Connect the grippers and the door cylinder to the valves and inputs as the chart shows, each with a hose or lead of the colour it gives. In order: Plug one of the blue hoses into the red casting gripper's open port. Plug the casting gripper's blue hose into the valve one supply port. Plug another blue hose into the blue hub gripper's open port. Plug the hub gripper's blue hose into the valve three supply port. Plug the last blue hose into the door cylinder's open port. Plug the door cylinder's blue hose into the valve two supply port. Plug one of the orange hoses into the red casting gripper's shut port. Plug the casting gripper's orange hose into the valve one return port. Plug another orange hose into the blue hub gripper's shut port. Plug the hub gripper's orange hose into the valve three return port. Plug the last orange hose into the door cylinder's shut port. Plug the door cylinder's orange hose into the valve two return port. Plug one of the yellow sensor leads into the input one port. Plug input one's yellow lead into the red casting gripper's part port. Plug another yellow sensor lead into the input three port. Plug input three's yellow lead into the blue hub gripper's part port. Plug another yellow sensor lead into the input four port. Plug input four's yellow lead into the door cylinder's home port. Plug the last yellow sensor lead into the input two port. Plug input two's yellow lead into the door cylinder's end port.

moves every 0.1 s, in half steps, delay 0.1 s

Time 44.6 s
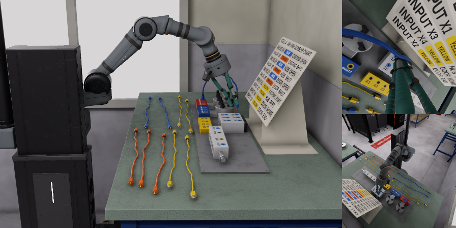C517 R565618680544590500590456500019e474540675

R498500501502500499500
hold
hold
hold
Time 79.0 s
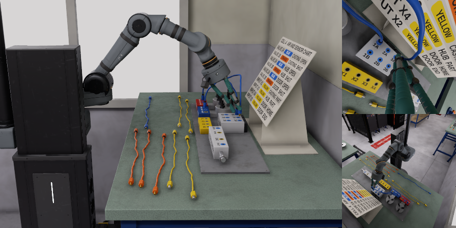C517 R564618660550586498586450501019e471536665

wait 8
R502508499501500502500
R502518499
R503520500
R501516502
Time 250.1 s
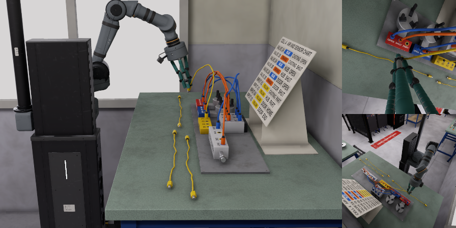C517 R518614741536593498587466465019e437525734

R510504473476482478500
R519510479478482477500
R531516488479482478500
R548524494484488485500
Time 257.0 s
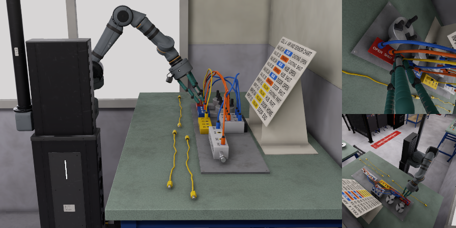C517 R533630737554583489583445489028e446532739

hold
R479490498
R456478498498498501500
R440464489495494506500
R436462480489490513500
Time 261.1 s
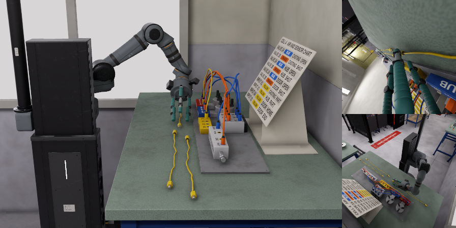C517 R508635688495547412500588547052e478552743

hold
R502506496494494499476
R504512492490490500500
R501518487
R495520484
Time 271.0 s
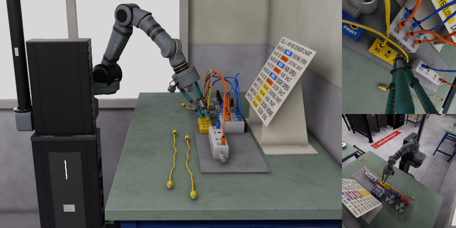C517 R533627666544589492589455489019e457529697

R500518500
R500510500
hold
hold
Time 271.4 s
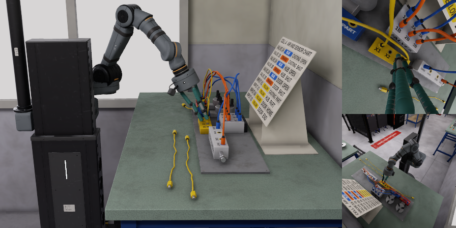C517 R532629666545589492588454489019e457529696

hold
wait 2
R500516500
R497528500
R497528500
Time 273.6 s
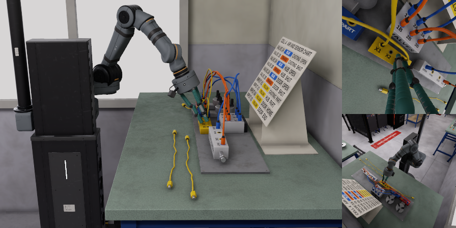C517 R532631666544589492589455488019e458530696

hold
R500502500
hold
hold
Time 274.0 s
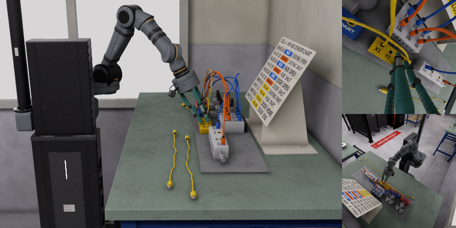C517 R532631666544589492589455488028e458530696

hold
R500502500
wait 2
R478492501
R455478503
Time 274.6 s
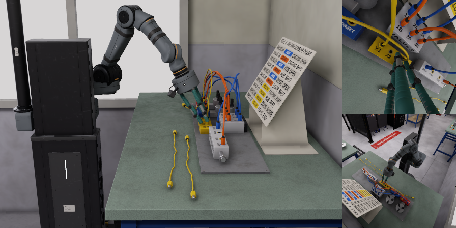C517 R532631666544589492589455488028e458530696

R436458515504504505500
R431448528511510512500
R444452539516516518500
R463458544519520523523
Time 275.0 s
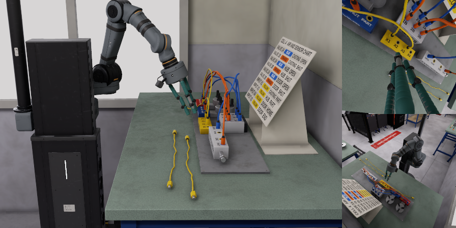C517 R518622670540592495590460482029e447525701

R475462551520520527500
R483464557520520527500
R487472564522522526500
R493478568523522525500
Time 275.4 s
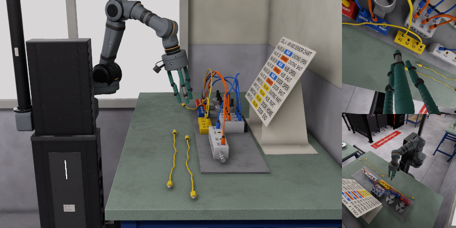C517 R513612684520598505591483461051e447524705

R497484570523520525500
R499490570521520525500
R502494570521520525500
R502496570522520523500
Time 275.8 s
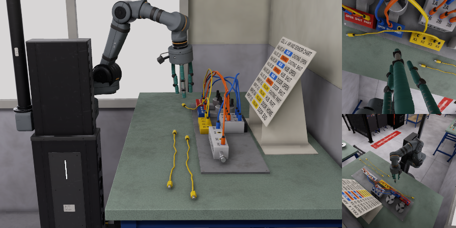C517 R513610697506598517585504448052e452526705

R504496569522520523500
R504498569522522523500
R505500568522522523500
R505500568522520523500
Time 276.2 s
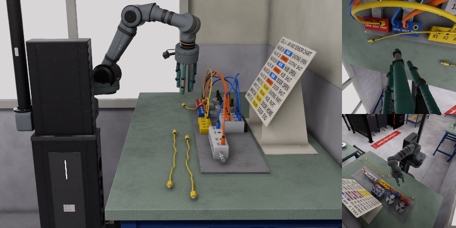C517 R514609714491593534571531436052e464531704

R504502566522520523500
R504504566524520522500
R504510566523520521500
R505516564521520522500
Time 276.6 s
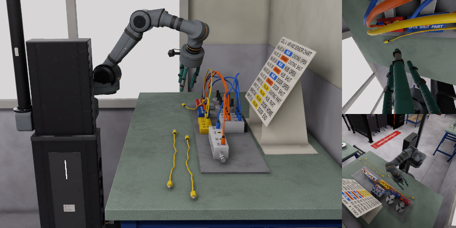C517 R515610727482585549555550433052e470535703

R503524562522522523500
R503532558522522523500
R502540553521520522500
R503548548520520520500
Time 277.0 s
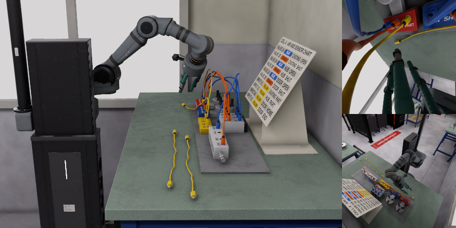C517 R515616741477572565534569436052e477541704

R501556542516516518500
R499558536511512512500
R499550526506508505500
R499536518
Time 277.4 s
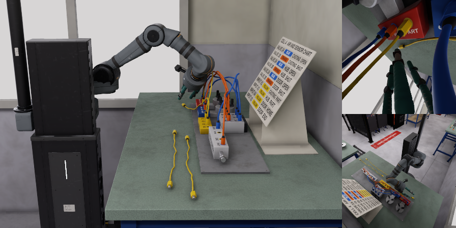C517 R515628750476561575518579441052e484550704

R500520507
R500506503
R500500500
hold
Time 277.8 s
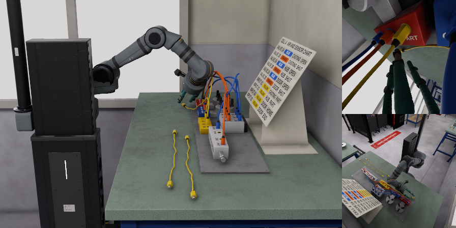C517 R515631751477561576517579441052e485552705

hold
R500500500500500500476
hold
hold
hold
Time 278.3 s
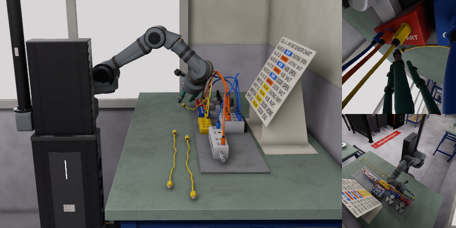C517 R515631751477561576517579441041e485552705

hold
hold
R499510506500498500500
R496528515503496500500
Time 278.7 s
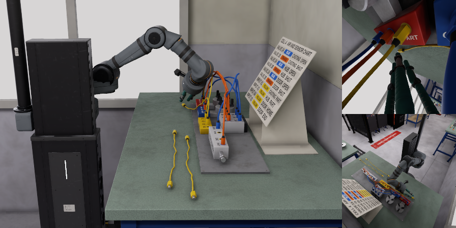C517 R515631751477561576517579441028e485553706

R498536521504496502500
R501532519
R503524515
R501516512
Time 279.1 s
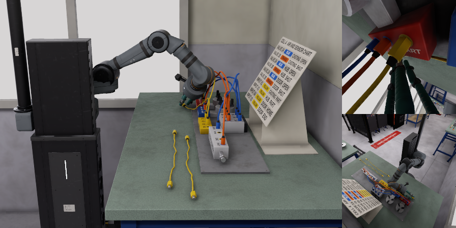C517 R515638755474559576518580443028e488558707

R502510509
hold
hold
hold
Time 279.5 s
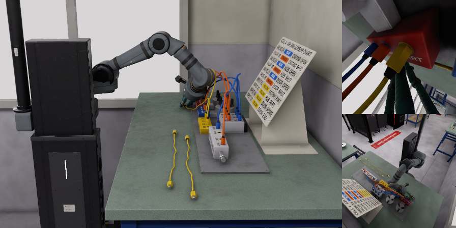C517 R515639756474559576517580443028e489558708

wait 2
R500506503496502498500
R498506501495504496472
R497508500496504498500
R500508500497502500500
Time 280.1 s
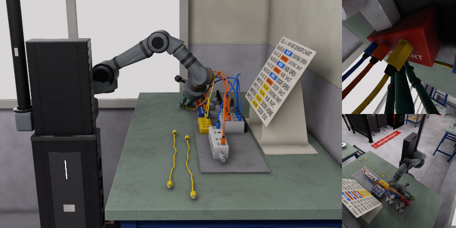C517 R515639756477561575517579441025e487557708

hold
hold
R498506501
hold
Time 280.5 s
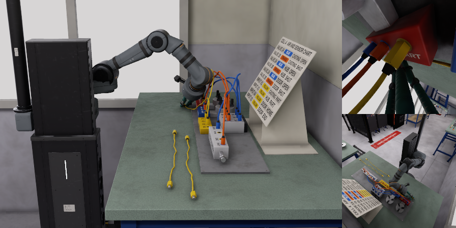C517 R515640756477562575517579441019e487557708

hold
hold
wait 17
R499484498
R500462493497498500500
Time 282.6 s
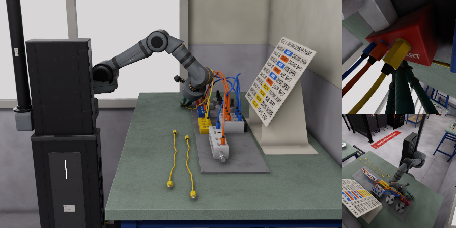C517 R515640756477562575517579441019e487557708

R502440479492494493500
R502432466486490488500
R504440462480488483500
R504456465476484481500
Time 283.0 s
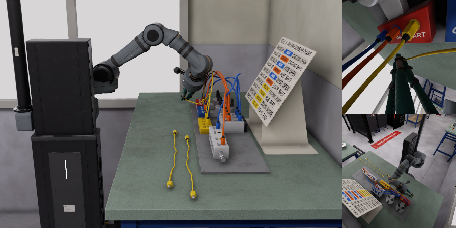C517 R516627750479569569525572435019e479545709

R504470465474482482500
R504476462475484479500
R503478460475484479500
R502480462475484479500
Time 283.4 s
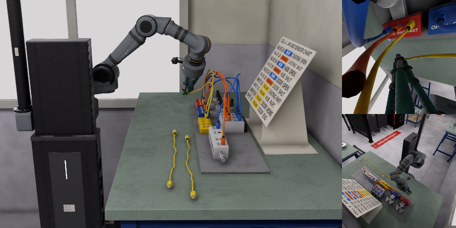C517 R517620742484584552544553428019e472538712

R504484462475484479500
R503488460472484479500
R500490460472484479500
R500490460475484479500
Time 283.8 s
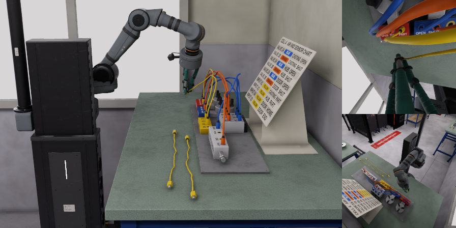C517 R517616734493595532560529426019e463533716

R500490460475484479500
R499492458473484480500
R499494461472484479500
R500494460473484477500
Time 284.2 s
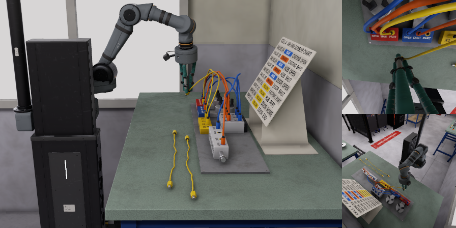C517 R517615724506599513572505431019e453528720

R500494460475484479500
R500496460473484480500
R502498462472484479500
R503498460472484479500
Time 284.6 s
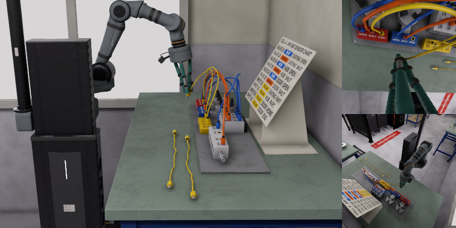C517 R517614716522597496579479443019e442525724

R505500459472486479500
R512504462475486479500
R524510468475484479500
R537518476475486479500
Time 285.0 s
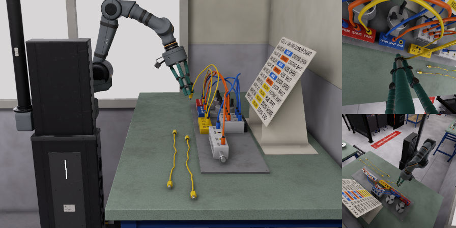C517 R519614707540590481580456459019e436524727

R552526489482490486500
R562530499491496494500
R554528500
R539520499
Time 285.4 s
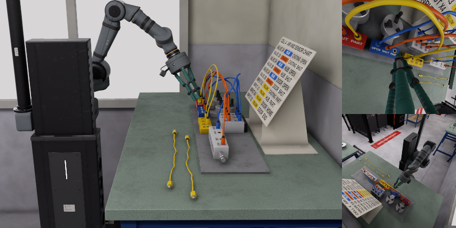C517 R529619705548584474578446469019e443527728

R519510499500500497500
hold
hold
hold
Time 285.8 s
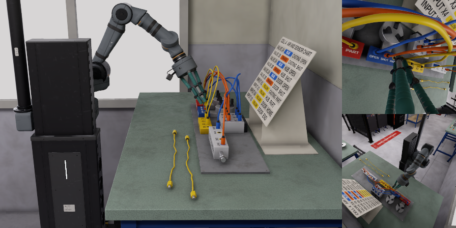C517 R534622705549583474578445469019e448529728

hold
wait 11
R502508499501500502500
R502516499504500502500
R502518499
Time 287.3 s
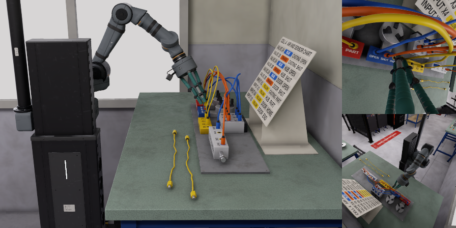C517 R534623705548584475578446469019e449530727

R500516500
R498514501
R498512501
R498510501
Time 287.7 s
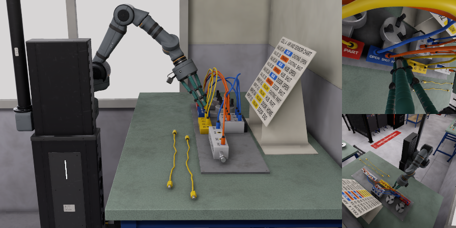C517 R534626705548584476578446468019e450531727

hold
R497506500
R496506501
hold
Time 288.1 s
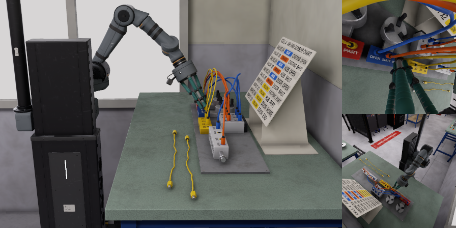C517 R534627705549584476578446468019e450531728

hold
hold
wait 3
R496516501
R494526502
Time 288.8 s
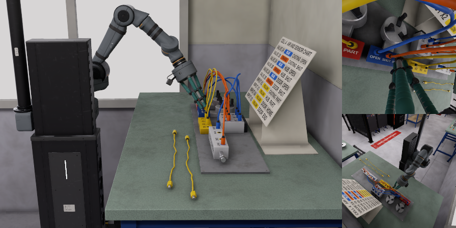C517 R534627705549584476578445468019e450531728

R492528503
R494530502
R496526501
hold
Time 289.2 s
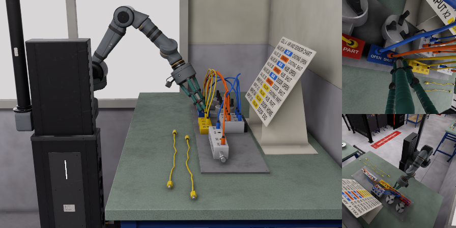C517 R534630706550583475577444469019e450532729

R497524500
R497522500
R497512500
R497502500
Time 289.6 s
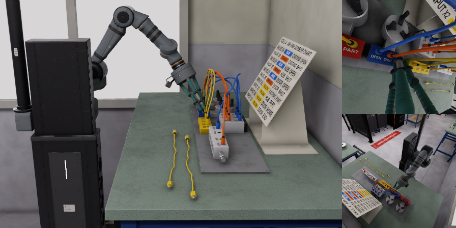C517 R534630706550583475577444469019e450532729

R497498500
R497496500
R497494500
hold
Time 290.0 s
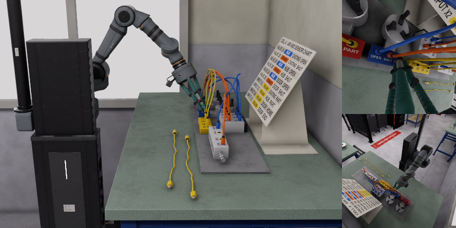C517 R534630705548584476578446468019e451532728

hold
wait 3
R497498500
R497500500500500500510
hold
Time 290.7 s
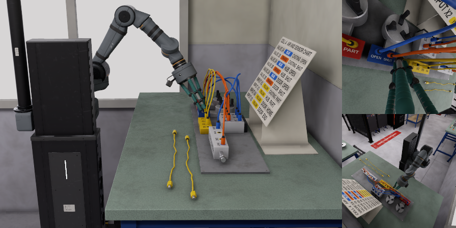C517 R534630705548584476578446468019e451532728

hold
R500502500
hold
hold
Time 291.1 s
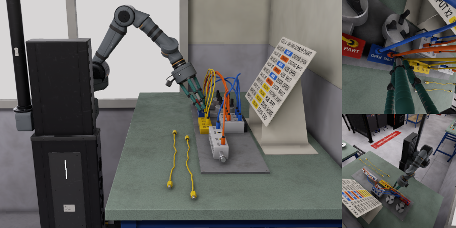C517 R533630706548584476578446468028e451532728

hold
hold
R480490500
R454474499
R433454500
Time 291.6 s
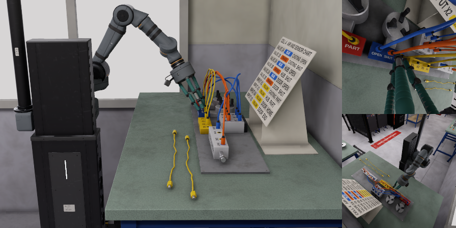C517 R529627705548584476578446468029e445529728

R421442501
R418432500
R423428500500500503523
R436434500
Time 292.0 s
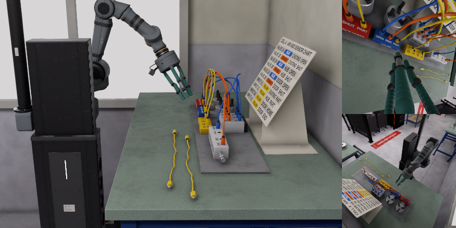C517 R511612706549584476578446469030e423522730

R451446501e433494514
R473470500
hold
hold
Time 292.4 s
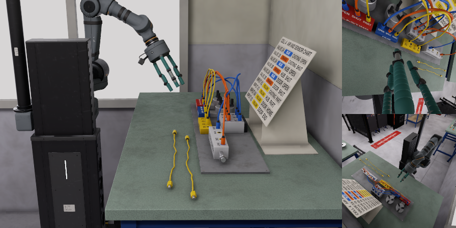C517 R504605706548584476578446469052e414521732

hold
hold
hold
B496500500
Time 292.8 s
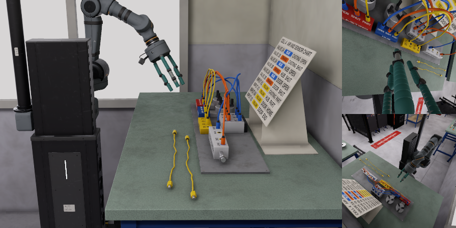C517 R505605706548584476578447469052e415521732

B484500500
B469501500
R500498493502500499500 B456501500
B448501501
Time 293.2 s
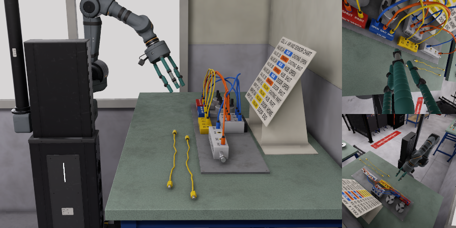C517 R505605694548584476578446469052e414521720

B445501501
B449501500
B458501500
B471500500
